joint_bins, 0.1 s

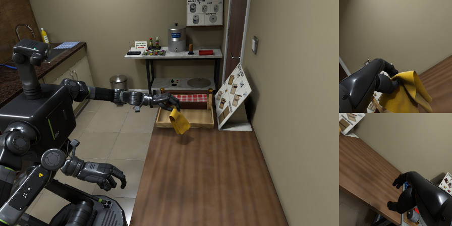R joints 26 67 -7 144 46 -79 48, 416 -272 183, 34 3 -94, 94 8 34, 47, tips 15 15 125, 24 78 126, 7 78 126, -10 40 66, -21 39 59. L joints 50 46 -44 118 -1 -60 61, 603 209 206, 74 -1 -67, -67 1 -74, 0, tips 16 -42 123, 23 -56 125, 6 -56 124, -10 -43 56, -22 -42 51. Torso joints 250. Base. Camera 695 -802 833, -11 84 -54, 99 10 -4

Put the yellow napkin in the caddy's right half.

128 128 128 128 128 128 128 126 128 128 128 128 128 128 128 128 128 128 128 128 128 128 128 129 131 129 122 130 133 128 0 128 128 128 128 128 128 128 128 128 128 128 128 128 128 128 128 128 128 128
